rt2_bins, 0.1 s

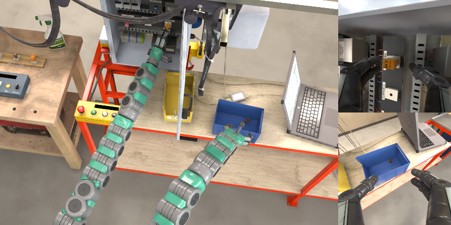R 777 -359 1185, 69 -20 -70, -27 -96 1, 72, tips 0 -45 145, 12 44 146, -12 44 147. L 1100 130 1296, 96 -6 27, 27 5 -96, 61, tips 0 40 146, 12 -39 147, -12 -38 146. Camera -39 -298 2731, 45 16 -88, 36 -93 2

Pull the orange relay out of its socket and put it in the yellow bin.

0 128 129 128 128 128 128 109 128 128 128 128 128 128 128 128 128 128 129 128 157 126 137 131 128 128 128 128 128 128 128 128 128
